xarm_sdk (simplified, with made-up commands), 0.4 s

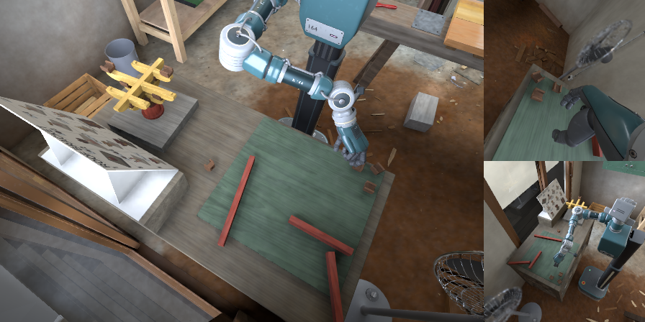R 388 275 955, 12 -3 -99, 17 99 0, 51, tips 15 14 125, 24 79 125, 7 80 125, -10 40 66, -22 39 59. Base. Camera 928 241 1707, -38 -27 -88, -58 82 0
arm.set_servo_cartesian([388.2, 275.2, 955.1, -179.7, 7.2, 170.2])
arm.set_gripper_position(448)
arm.move_thumb(15.0, 13.8, 124.7)
arm.move_index(23.9, 78.9, 125.3)
arm.move_middle(6.7, 79.7, 125.0)
arm.move_ring(-10.2, 40.4, 65.8)
arm.move_little(-21.6, 39.3, 59.4)
base.move(0.0, 0.0, 0.0)

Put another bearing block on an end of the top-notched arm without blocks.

arm.set_servo_cartesian([349.1, 337.5, 936.0, -180.3, 0.1, 184.1])
arm.move_index(23.9, 79.0, 125.3)
arm.move_middle(6.7, 79.8, 124.9)
arm.move_ring(-10.3, 40.5, 65.4)
arm.move_little(-20.9, 39.5, 58.7)
base.move(-0.1, 0.1, 0.0)
